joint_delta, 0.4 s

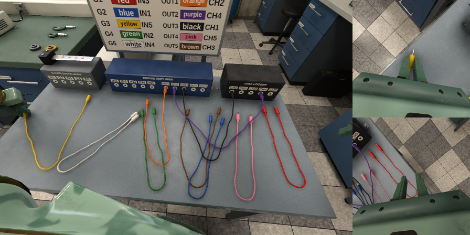R joints 121 69 -111 125 106 -94 99, 464 -319 153, 33 -8 -94, -23 -97 0, 23. L joints 63 107 -87 94 95 -50 57, 300 695 20, 22 26 -94, 75 -67 -1, 12. Torso joints 305. Base. Head 19 53. Camera 149 25 472, 57 20 -80, 33 -94 0

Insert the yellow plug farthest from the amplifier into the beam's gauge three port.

R501500500499501499500500 L535560558562557406462488
